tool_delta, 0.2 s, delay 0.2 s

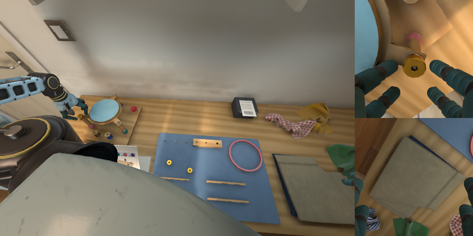R 542 425 6, 0 100 0, -52 0 85, 112, tips 19 -66 131, 19 66 131, -19 66 131, -19 -66 131. L -504 564 391, -6 100 6, -77 -1 -64, 35, tips 19 25 131, 19 -26 131, -19 -25 131, -19 25 131. Base. Head 29 57. Camera 708, 0 84 54, 100 0 0

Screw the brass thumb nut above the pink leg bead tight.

R500500500500500500500i500500500m500500500r500500500 L504511501494500424500t500500500i500500500m500500500r500500500 B500500500 E500499
